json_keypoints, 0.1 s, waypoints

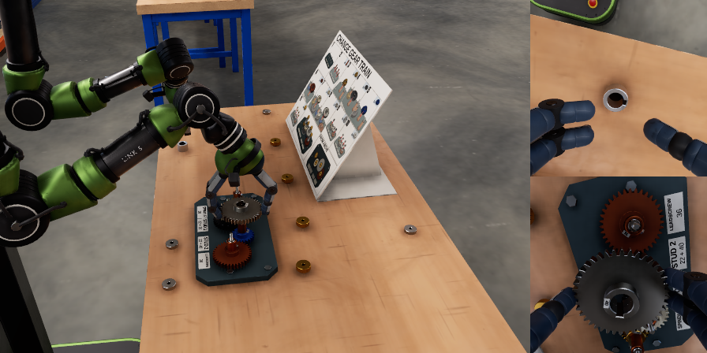R 496 -107 94, 0 0 -100, -100 10 0, 75, tips 0 -45 145, 12 46 146, -12 48 147. L 359 320 56, 0 0 -100, -16 99 0, 38, tips 0 29 129, 12 -27 131, -12 -27 131. Base. Camera 469 -949 698, 7 84 -53, 99 -10 -2
{"right": {"points": [496.2, -107.3, 213.8, 543.1, -111.6, 93.7, 448.9, -102.6, 93.9], "thumb": [0.0, -44.9, 145.0], "index": [11.5, 46.0, 146.4], "middle": [-11.5, 47.9, 146.5]}, "left": {"points": [358.4, 320.4, 176.3, 354.0, 349.2, 56.3, 363.2, 291.6, 56.3], "thumb": [0.0, 28.6, 129.4], "index": [11.5, -26.8, 130.8], "middle": [-11.5, -26.9, 130.9]}, "base": [0.0, 0.0, 0.000]}

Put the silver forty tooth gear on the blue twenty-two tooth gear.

{"right": {"points": [496.5, -107.5, 205.8, 535.7, -111.1, 85.6, 456.3, -103.0, 86.0], "thumb": [0.0, -13.0, 138.0], "index": [11.5, 19.3, 142.5], "middle": [-11.5, 18.9, 142.5]}, "left": {"points": [359.3, 321.0, 176.2, 354.2, 349.5, 56.2, 363.2, 291.9, 56.3], "thumb": [0.0, 29.0, 129.7], "index": [11.5, -27.4, 130.8], "middle": [-11.5, -27.2, 131.0]}, "base": [-0.1, 0.1, 0.001]}
